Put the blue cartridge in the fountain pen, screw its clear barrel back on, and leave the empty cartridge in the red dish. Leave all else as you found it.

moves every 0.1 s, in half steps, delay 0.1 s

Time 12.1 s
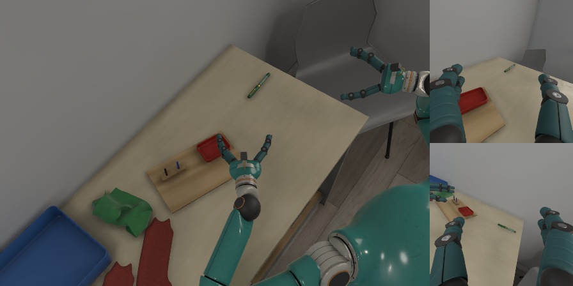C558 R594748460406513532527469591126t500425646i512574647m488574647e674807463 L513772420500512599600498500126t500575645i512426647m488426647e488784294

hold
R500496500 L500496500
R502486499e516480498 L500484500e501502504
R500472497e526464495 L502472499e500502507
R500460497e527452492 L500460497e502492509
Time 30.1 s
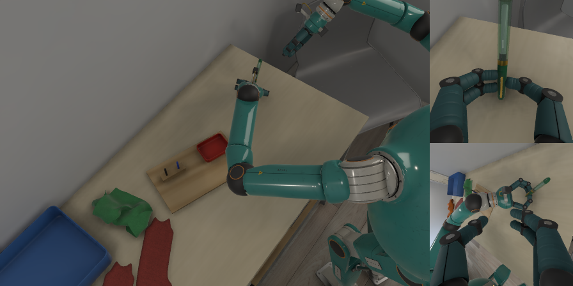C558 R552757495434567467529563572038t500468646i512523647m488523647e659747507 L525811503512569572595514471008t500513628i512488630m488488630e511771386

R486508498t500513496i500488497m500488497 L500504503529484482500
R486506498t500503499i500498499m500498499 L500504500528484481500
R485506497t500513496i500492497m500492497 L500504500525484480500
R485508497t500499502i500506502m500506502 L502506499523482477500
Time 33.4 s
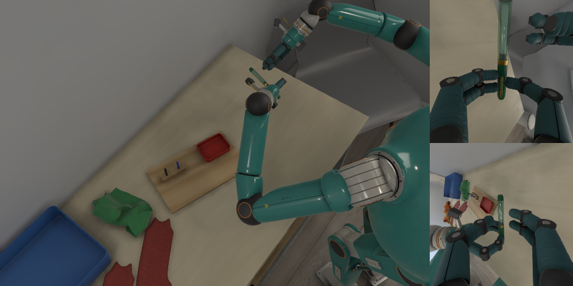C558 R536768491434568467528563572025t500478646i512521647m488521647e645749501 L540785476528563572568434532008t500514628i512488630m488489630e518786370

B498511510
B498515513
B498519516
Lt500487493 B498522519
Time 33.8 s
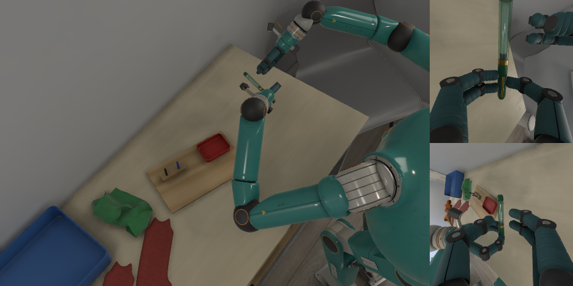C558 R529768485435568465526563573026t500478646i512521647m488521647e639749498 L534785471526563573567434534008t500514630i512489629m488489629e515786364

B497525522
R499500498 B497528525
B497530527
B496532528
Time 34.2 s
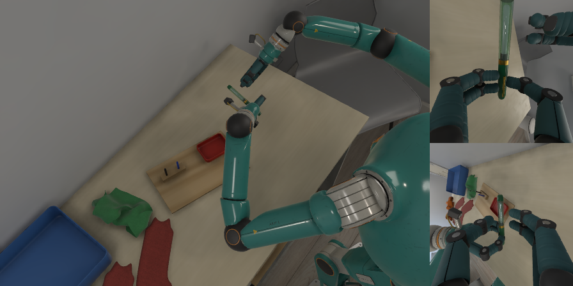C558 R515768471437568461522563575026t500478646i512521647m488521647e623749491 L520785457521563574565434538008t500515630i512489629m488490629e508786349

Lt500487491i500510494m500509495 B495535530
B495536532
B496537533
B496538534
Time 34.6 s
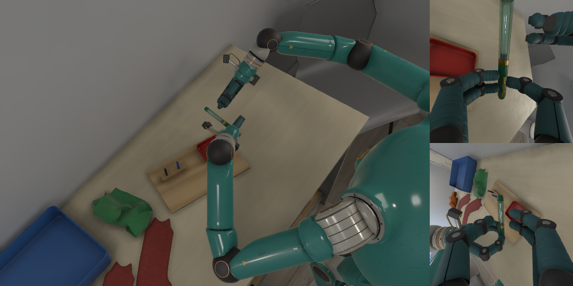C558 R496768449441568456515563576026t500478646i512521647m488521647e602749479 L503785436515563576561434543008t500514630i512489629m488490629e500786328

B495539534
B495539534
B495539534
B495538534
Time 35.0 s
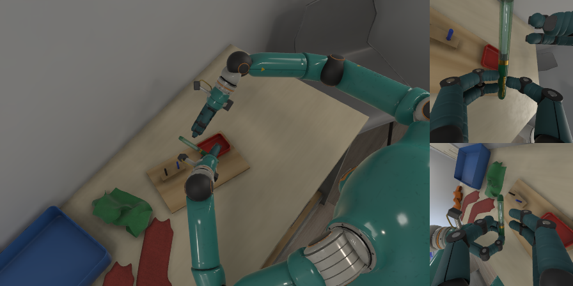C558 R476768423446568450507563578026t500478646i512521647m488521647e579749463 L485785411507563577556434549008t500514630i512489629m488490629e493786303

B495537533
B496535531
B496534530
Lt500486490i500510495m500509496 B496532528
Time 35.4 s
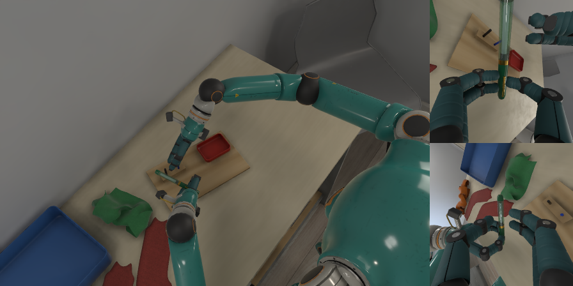C558 R461768396451568445499563578026t500478646i512521647m488521647e559749446 L470785384499563578551434555008t500514630i512489629m488490629e489786278

B496529526
B497526523
B498523520
B498520518
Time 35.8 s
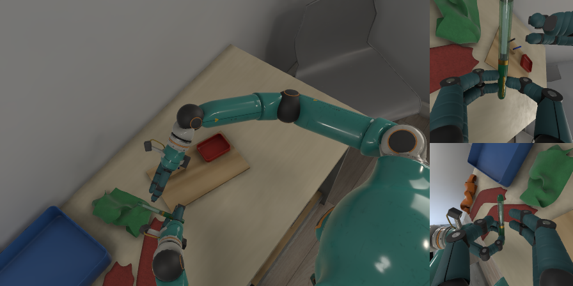C558 R450768373456568441493563578026t500478646i512521647m488521647e544749431 L461785362493563577547434558008t500514630i512489629m488489629e488786258

B498517515
B498513512
B499509508
B500506505
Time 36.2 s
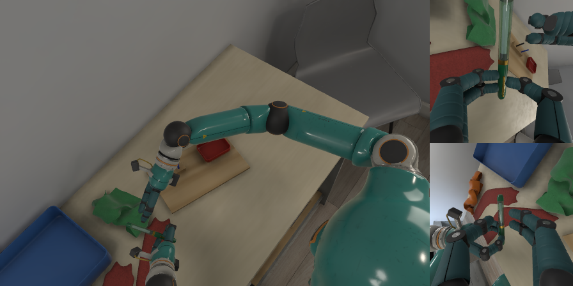C558 R445768361458568440490563577026t500478646i512521647m488521647e536749422 L456785350490563577544434560008t500514630i512489629m488489629e488786246

hold
hold
hold
hold
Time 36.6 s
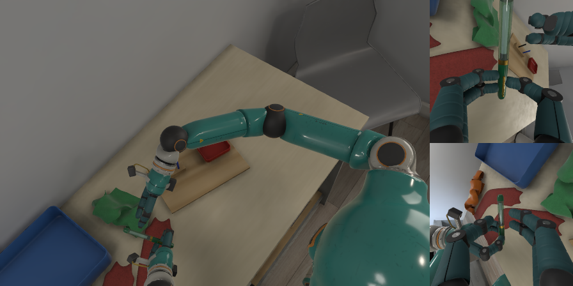C558 R444768357459568439489563577026t500478646i512521647m488521647e534749420 L455785347489563577543434561008t500514630i512489629m488489629e488786244

hold
R495508494
R492516486 Lt500486490i500509496
R486524478498502501500
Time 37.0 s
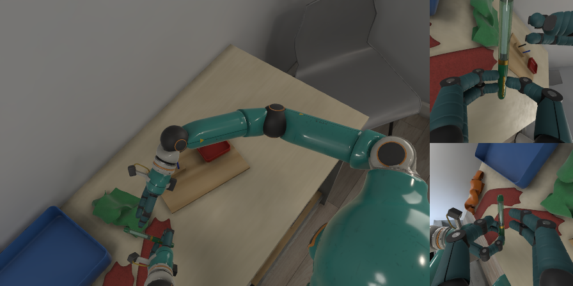C558 R443769357459568439489563577026t500478646i512521647m488521647e534749420 L455785347489563577543434561008t500514630i512489629m488489629e488786244

R480526475
R482526476501502502500
R487518483501502502500
hold
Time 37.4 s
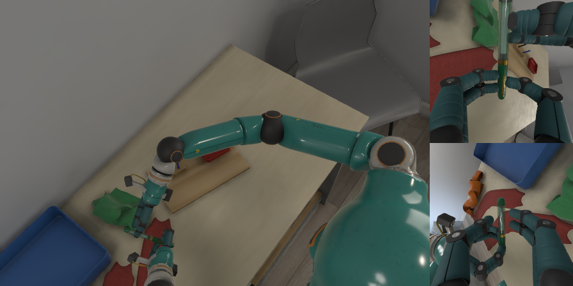C558 R440773353458567439489563577026t500478646i512521647m488521647e532751415 L455785347489563577543434561008t500514630i512489629m488489629e488786244

R499502498
R500500500
Rt500505500i500495500m500495500
Ri500494500m500494500
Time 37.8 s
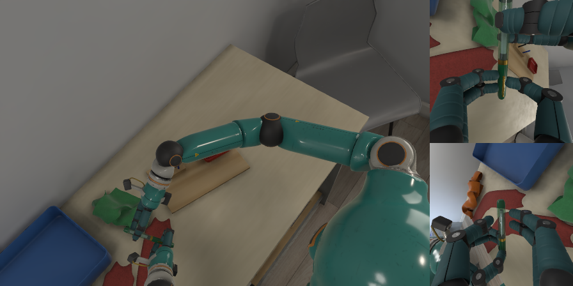C558 R439775351457567439490563577025t500478646i512521647m488521647e532752415 L455785347489563577543434561008t500514630i512489629m488489629e488786244

Rt500505500 Lt500486489m500508497
Rt500505500i500494500m500494500
Rt500505500i500494500m500494500
Rt500505500i500494500m500494500
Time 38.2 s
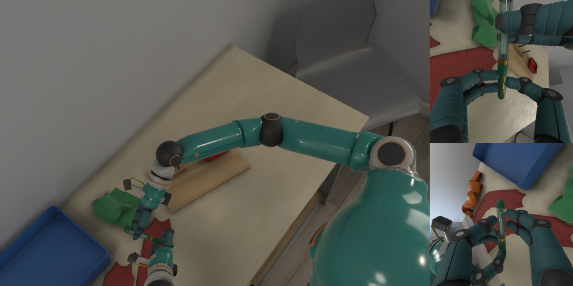C558 R439775351457567439490563577012t500484646i512514647m488514647e532752415 L455785347489563577543434561008t500514629i512489630m488489630e488786244

Rt500505498i500496498m500496498
Rt500514493i500490495m500490495
Rt500523488i500483492m500483492 Lm500510495
Rt500525486i500481491m500481491
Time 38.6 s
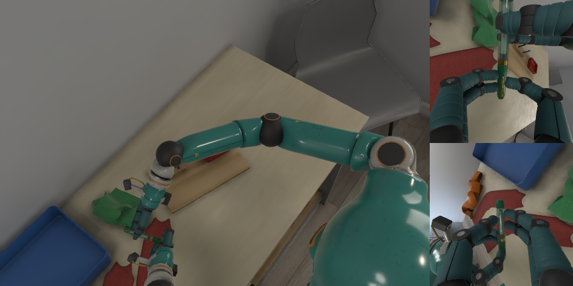C558 R439775351457567439490563577009t500486646i512512647m488512647e532752415 L455785347489563577543434561008t500513629i512488630m488489630e488786244

hold
Ri500481491m500481491
hold
R500500500498500501500
R500500500494498502500 L500500500504502499500
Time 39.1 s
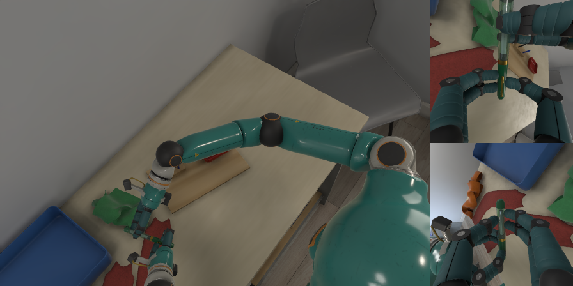C558 R439775351457567439490563577008t500487645i512512646m488512646e532752415 L455785347489563577543434561008t500513629i512488630m488489630e488786244

R500502503488494501500 L500500500510504497500
R500502503481492505500 L500502500516508495500
R498502504475490507500 L500502500522510496500
R500504503472488506500 L500502500524510494500
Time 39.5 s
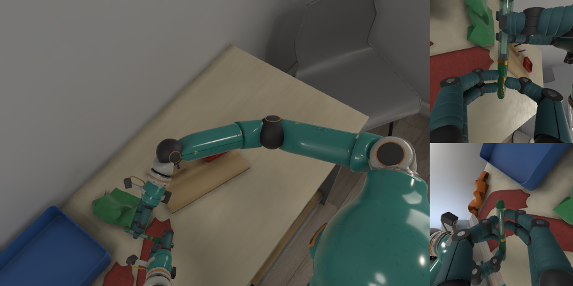C558 R439775351458559431485570569008t500487645i512512646m488512646e533755415 L455785347494557582544428553007t500513629i512489630m488489630e490788243

R498502501472488506500 L500500500524510494500
R500504503472488506500 L500500500524510494500
R498504501473488508500 L499502498524508494500
R498502501478490507500 L500502500519508495500
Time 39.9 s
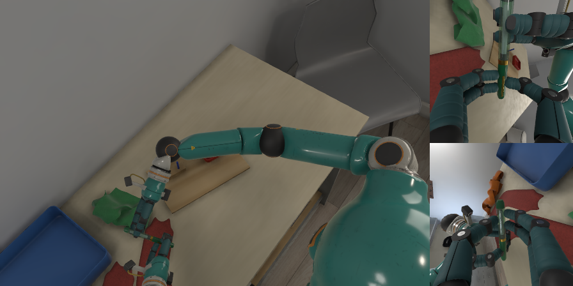C558 R439776351463542417476582552007t500487645i512512646m488512646e534762412 L455784347502542591545418537007t500513629i512489630m488489630e495794243

R500500500482494503500 L500500500513506497500
L500500500
R500500500497498500500 L500500500502500499500
L500500500502500499500
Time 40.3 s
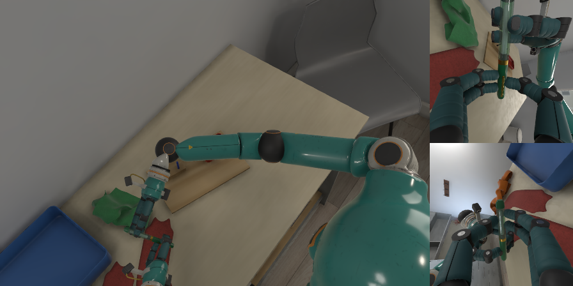C558 R439776351466532412472586542007t500487645i512512646m488512646e533765409 L455784347505534594545415528007t500513628i512489630m488489630e498797244

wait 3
Lt500488491
hold
L501502502
hold
hold
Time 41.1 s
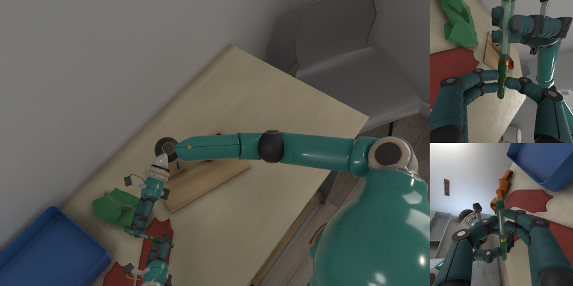C558 R439775351466532412472586542008t500487645i512512646m488512646e533765409 L455784347506534594544415528007t500513628i512489630m488489630e498797244

hold
Rt500512495i500490496m500490496
Rt500500501i500499500m500499500
Rt500498500i500501500m500501500
Rt500498500i500503500m500502500
Rt500497499i500504500m500503500
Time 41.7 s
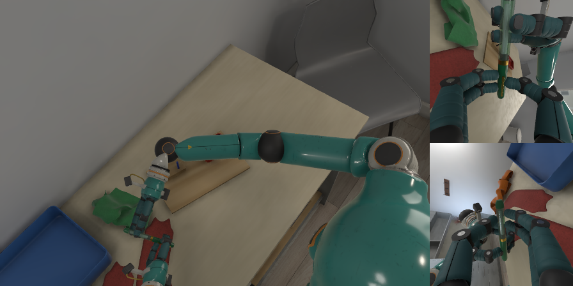C558 R439775351466532412472586542011t500485646i512513647m488514647e533765409 L455784348506534594544415528007t500513628i512489630m488489630e499797244

Rt500494500i500507500m500507500 Lt500488492m500511494
Rm500507500
Rm500505500
Rm500502500
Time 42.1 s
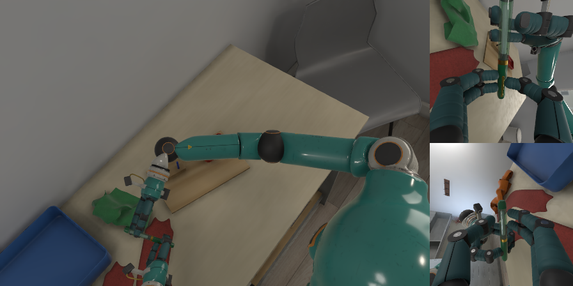C558 R439775351466532412472586542022t500480645i512519647m488519647e533765409 L455785348506534594544415528007t500513628i512489630m488489630e499797244

Rt500499500
R501496502507498502500 L500498500500502507500
R505488504518494507500 L500498500500508520500
R510480503526494510500 L500500500502510529500
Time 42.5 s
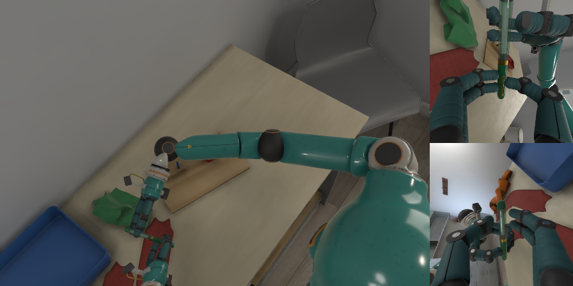C558 R439775352467535412470584545026t500478646i512521647m488521647e533764409 L455784348506534594548416527007t500513628i512489630m488489630e499797244

R514478502531494511500 L500502500503512533500
R516478505532496508500 L500500500502512536500
R518476504533498507500 L500498500502514539500
R521478501535500506500 L500500500503514540500
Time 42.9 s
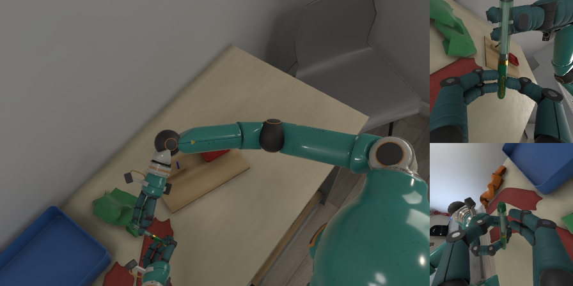C558 R442771352467549419463572559026t500478646i512521647m488521647e533758414 L455785348505534594567429522007t500513628i512489630m488489630e498797244

R526478500534504504500 L500500500502516542500
R528480501534508502500 L500500500503516543500e501504504
R530480500534512499500 L500500500503516546500
R530482497530516497500 L500500500504516548500
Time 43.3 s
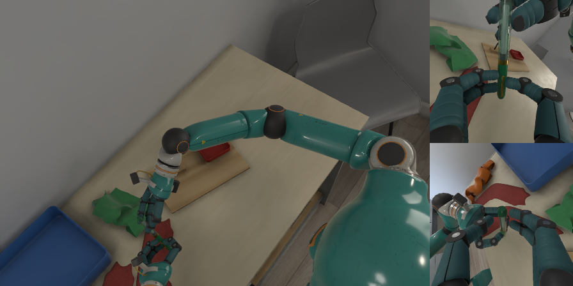C558 R447767353462566435463553576026t500478646i512521647m488521647e534750420 L455784348506534594587453512007t500513628i512489630m488489630e498797244

R532484496526518495500 L500500500504518548500
R535490496522520493500 L500500500504518548500
R533494497517522492500 L500500500503516546500
R531496494514522492500 L500500500503514543500
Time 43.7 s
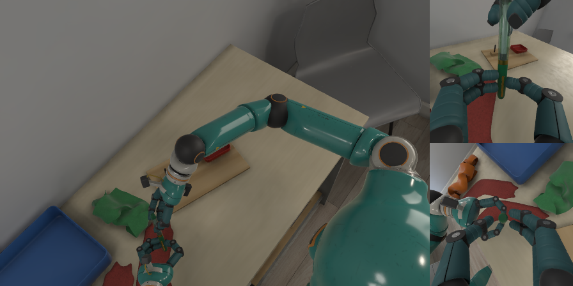C558 R454764353457579456475537590026t500478646i512521647m488521647e535741423 L455785348506534594599486499007t500513628i512489630m488489630e498797244

R529498495508522491500 L500500500503514540500
R528500494504520492500 L500498500502514539500
R526504495501520492500 L500500500502514536500
R524504494500518493500t500503499i500498499m500497499 L500500500503512533500
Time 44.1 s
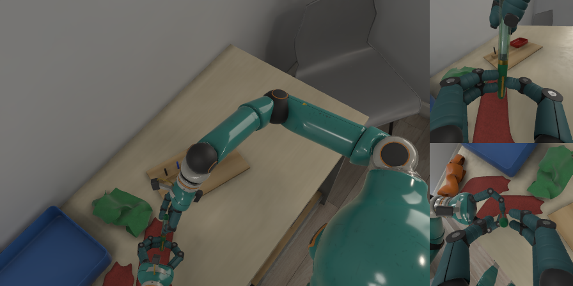C558 R461764352456584469494532595026t500478646i512521647m488521647e535737423 L455784348505534594597521487007t500513628i512489630m488489630e498797243

R522506496495516494500t500510496i500492497m500491497 L500500500502510532500e504504505
R518506497495512496500t500504499i500497499m500496499 L500500500501508524500
Rt500511497i500491498m500492498 L500500500501504512500
R502502499t500500501i500500501m500500501 L500500500
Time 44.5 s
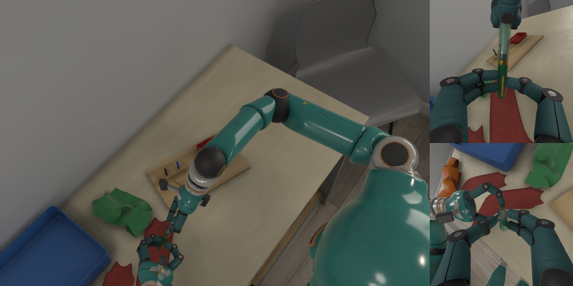C558 R465765352456585472505534594014t500484643i512516645m488516645e535737424 L455784348505534594590540481007t500513628i512489630m488489630e499797244

Rt500495502i500503501m500503501 L500500500500500500500
Ri500505502
hold
Rm500502501
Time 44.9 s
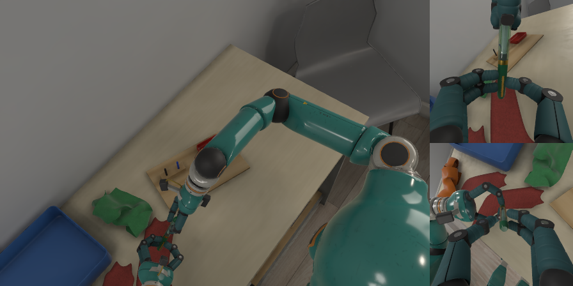C558 R465765351456585472505534594019t500481645i512518646m488517646e535737424 L455785348505534594590540481007t500513628i512489630m488489630e499797244

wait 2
R500500500502498499500t500504500i500495500m500495500
R500500500503496500500
Rt500505500i500495500m500494500 Lt500488493i500510495m500511493
R500500500503496500500t500505500i500495500m500495500
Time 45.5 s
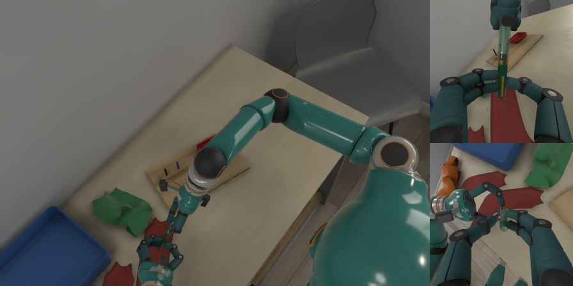C558 R465765351456585472504533594013t500484645i512514647m488515647e535737424 L455785348505534594590540481007t500513628i512489630m488489630e499797244

R500500500503496500500t500504500i500495500m500495500
R500500500505490504500t500504500i500494500m500494500
R502500499521460514500t500499500i500499500m500494500
R503500500538426523500t500502499i500498499m500498499
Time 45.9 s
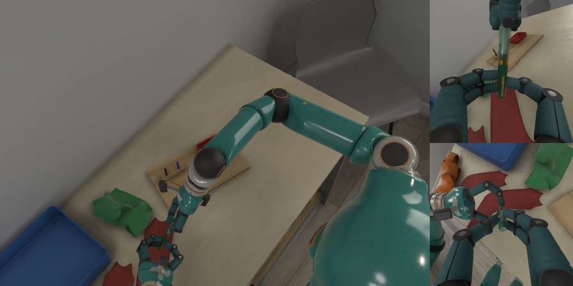C558 R465765352456586472500531595006t500487646i512511647m488510647e535736424 L455785348505534594590540481007t500513629i512489630m488489630e499797244

R503500500548410529500t500505498i500495498m500498498
R501502502549406531500t500507497i500494497
R501500502549406531500t500506498m500498499
R501500502549406531500i500494498
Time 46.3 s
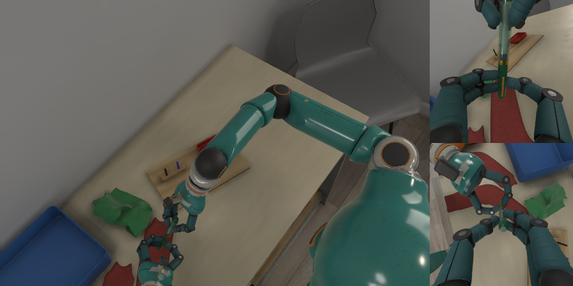C558 R465765352456585473435490575004t500489645i512510647m488509646e536733425 L455784348505534594590540481007t500513629i512489630m488489630e499797244

R501500502549406531500
R501500502549406531500
R501500502550406529500
R501500502550406529500
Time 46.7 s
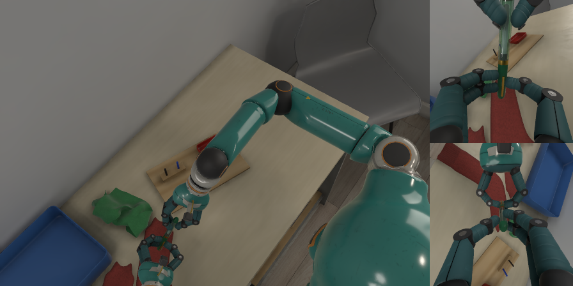C558 R466766352455585473411456508003t500489645i512510647m488509646e537731426 L455784348505534594590540481007t500513629i512489630m488489630e499797244

R500500503549406531500
R500500503545412529500t500504498i500496498
R500498503528446516500t500501500i500499500m500499500
Rt500499500i500501500m500501500
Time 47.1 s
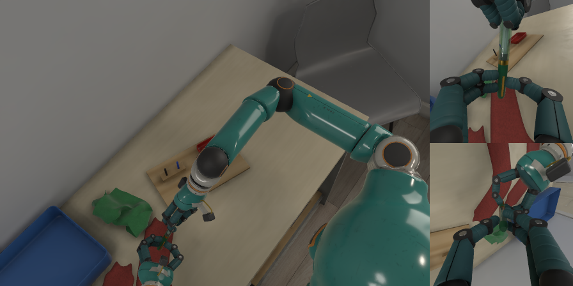C558 R466766352455585472435447445004t500489645i512510647m488509646e538728427 L455784348505534594590540481007t500513629i512489630m488489630e499797244

R500500500500502500500t500498500i500502500m500502500
R500500500495512496500t500497500i500503500m500504500
R502500499477542487500t500496500i500504500m500505500
R500500497460576475500t500497500
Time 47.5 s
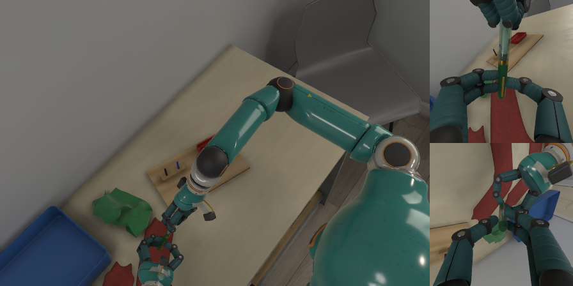C558 R466765353455585473436448444009t500486645i512513647m488511647e537728427 L455785348505534594590540481007t500513629i512489630m488489630e499797244

R500500497451592469500t500499500
R500500497451594469500i500502500m500502500
R500500497451596469500i500501499
R498500497450596471500t500499500
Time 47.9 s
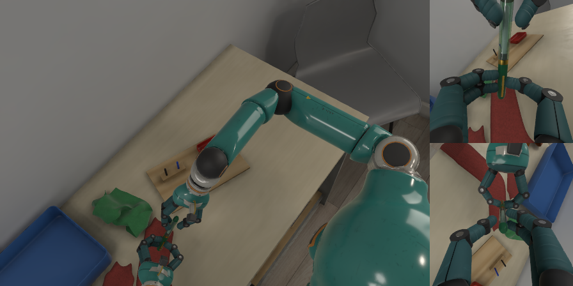C558 R466765352456585473411455505014t500484645i512516647m488515647e537730426 L455785348505534594590540481007t500513629i512489630m488489630e499797244

R499500498448596469500
R499500498448596469500
R499498498451596469500
R499498498451594469500
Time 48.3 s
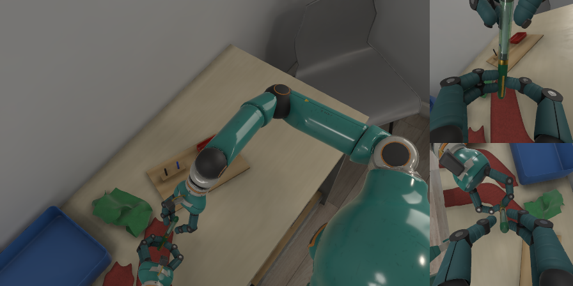C558 R465765352456585472441496581016t500483645i512516646m488516647e536733425 L455785348505534594590540481007t500513629i512489630m488489630e499797244

R497498500450596471500
R497500502450596468500
R498498501450596468500
R497500500451596469500
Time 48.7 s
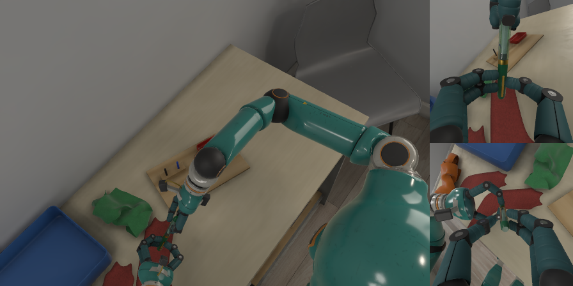C558 R465765352456586472501531595016t500483645i512516646m488516647e535737424 L455785348505534594590540481007t500513629i512489630m488489630e499797244

R498500501450596471500
R498500501450596471500
R498500501451596469500
R498502501450596468500
